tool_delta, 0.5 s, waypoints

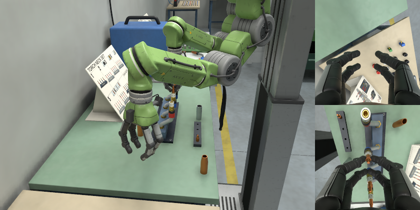R 62 467 1087, 0 100 0, -98 0 17, 9, tips 18 -10 147, 18 15 146, -18 7 146, -18 -6 146. L -59 451 617, -5 100 -6, 79 0 -61, 34, tips 18 25 147, 18 -25 146, -18 -25 146, -18 25 146. Base. Camera 652, -1 45 89, 100 3 0

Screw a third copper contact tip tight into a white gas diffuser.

R501500501500500499522t500488499i500510500m500513500r500486500 L499500500t500500500i500500500m500501500r500499500 B500500500
